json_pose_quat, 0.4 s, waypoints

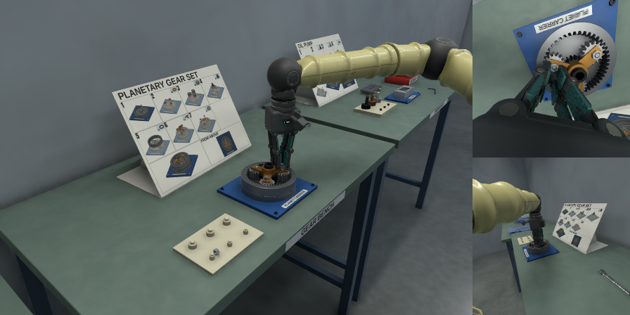R 726 -162 82, -1 0 -100, 60 80 -1, 13. Base. Camera 292 634 530, 53 -72 -44, -81 -59 0
{"arm": {"position": [0.726, -0.162, 0.082], "rotation": [0.002, -0.317, -0.948, 0.002], "gripper": 0.013}, "base": [0.000, 0.000, 0.000]}

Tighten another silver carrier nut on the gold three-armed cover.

{"arm": {"position": [0.716, -0.169, 0.081], "rotation": [0.000, -0.620, -0.785, 0.002], "gripper": 0.000}}
